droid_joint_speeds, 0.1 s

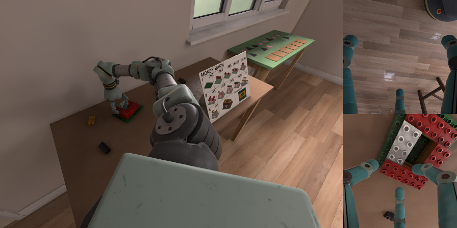R joints 56 68 -63 69 -130 97 -13, 462 -582 827, 0 -1 -100, -95 30 -1, 59, tips 0 -49 147, 28 16 147, -28 16 146. L joints 110 39 66 113 -70 -115 -28, 51 607 1086, 0 0 -100, 0 -100 0, 142, tips 0 82 147, 71 -41 147, -71 -41 147. Torso joints 369. Base. Head -78 47. Camera 41 -78 1403, 14 -66 -73, -98 -21 0

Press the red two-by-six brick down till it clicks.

[-0.04, 0.08, 0.01, 0.12, 0.05, 0.01, 0.04, 0.58, 0.000, 0.000, 0.000, 0.000, 0.000, 0.000, 0.000, 0.000, 0.000, 0.00, 0.00, 0.00, 0.00, 0.00, 0.00, 0.00, 0.00, 0.000, 0.000, 0.000, 0.000, 0.000, 0.000, 0.000, 0.000, 0.000, 0.000, 0.000, 0.000, 0.00, 0.00, 0.00]
